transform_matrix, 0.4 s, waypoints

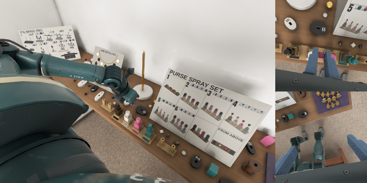R 373 -242 413, 0 0 -100, 0 -100 0, 110. L 394 364 171, 41 0 -91, 1 -100 0, 14. Base. Head 42 42. Camera 91 56 623, 55 50 -67, 67 -74 0
right matrix: 1.000 0.000 0.000 0.373 0.000 -1.000 0.000 -0.242 0.000 0.000 -1.000 0.413; gripper: 0.110
left matrix: 0.912 0.005 0.411 0.394 0.004 -1.000 0.004 0.364 0.411 -0.002 -0.912 0.171; gripper: 0.014
base: 0.000 0.000 0.000
head: 0.733 0.733

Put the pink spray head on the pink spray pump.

left matrix: 0.907 0.000 0.422 0.394 -0.002 -1.000 0.004 0.365 0.422 -0.005 -0.907 0.171; gripper: 0.000
base: 0.002 -0.043 0.024
head: 0.732 0.733
